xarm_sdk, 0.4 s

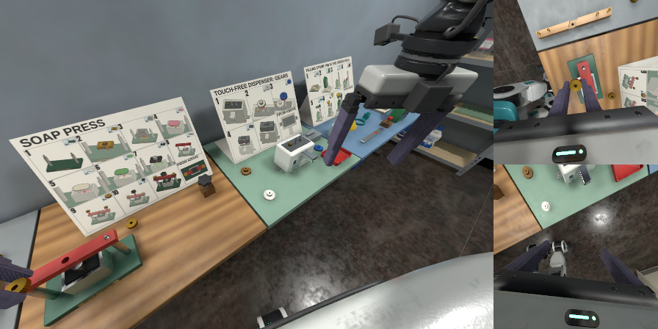R 321 -330 1047, 0 0 -100, -28 -96 0, 128. L 322 335 930, 0 0 -100, 98 20 0, 29. Base. Camera 148 -25 1279, 68 -22 -70, -30 -95 0
right.set_servo_cartesian([321.0, -330.2, 1046.9, -180.0, 0.0, -16.3])
right.set_gripper_position(850)
left.set_servo_cartesian([322.1, 335.2, 930.3, -179.9, 0.2, 101.7])
left.set_gripper_position(190)
base.move(0.0, 0.0, 0.0)

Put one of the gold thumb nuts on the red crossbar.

right.set_servo_cartesian([321.1, -330.3, 1046.8, -180.0, 0.0, -16.3])
left.set_servo_cartesian([340.1, 370.2, 926.2, -180.2, -0.4, 116.6])
left.set_gripper_position(0)
base.move(0.0, 0.1, 0.0)
